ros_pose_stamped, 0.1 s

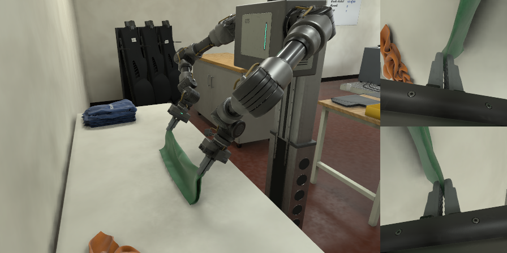R 445 -270 925, 59 0 -81, 81 0 59, 5. L 447 192 925, 59 0 -81, -81 0 -59, 4. Base. Camera 757 998 1446, -30 -88 -36, -94 33 -2
right_pose: {position: {x: 0.4454, y: -0.2697, z: 0.9253}, orientation: {x: 0.672, y: 0.673, z: 0.218, w: 0.219}}
right_gripper: {position: 0.0054}
left_pose: {position: {x: 0.4469, y: 0.1920, z: 0.9252}, orientation: {x: -0.674, y: 0.671, z: -0.218, w: 0.219}}
left_gripper: {position: 0.0042}
base: {forward: 0.0000, left: 0.0000, turn_left: 0.000}

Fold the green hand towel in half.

right_pose: {position: {x: 0.4260, y: -0.2689, z: 0.9109}, orientation: {x: 0.669, y: 0.670, z: 0.228, w: 0.227}}
right_gripper: {position: 0.0068}
left_pose: {position: {x: 0.4269, y: 0.1919, z: 0.9099}, orientation: {x: -0.671, y: 0.668, z: -0.227, w: 0.228}}
left_gripper: {position: 0.0011}
base: {forward: -0.0001, left: 0.0000, turn_left: 0.000}
